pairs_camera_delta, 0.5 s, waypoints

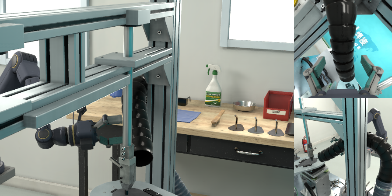R -71 95 1401, 99 -10 7, -1 -64 -77, 96. Camera 1660, 2 -97 -23

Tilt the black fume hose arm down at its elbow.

position x=-76 y=+6 z=-5 rotation rx=-0.1 ry=+8.3 rz=+1.9
